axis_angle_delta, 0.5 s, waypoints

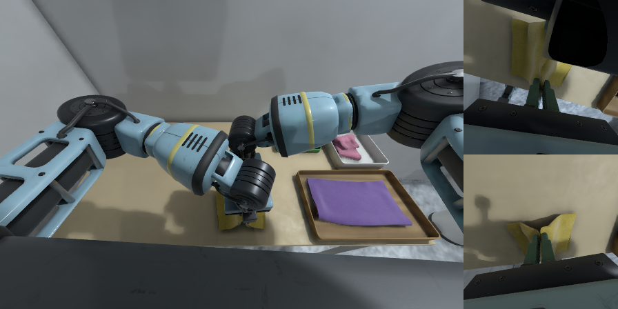R 421 -13 96, -8 -1 -100, 13 -99 0, 6. L 326 -25 100, 9 1 -100, 14 -99 0, 8. Base. Head 3 52. Camera 172 4 563, 62 3 -78, 5 -100 0

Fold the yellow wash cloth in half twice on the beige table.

right position: 0.7 -4.1 3.8; rotation: -0.45 0.76 0.47 0.1; gripper: 0.5
left position: 0.5 -4.2 3.6; rotation: -0.21 0.72 0.66 0.1; gripper: 0.7
base: 0.0 0.0 0.0
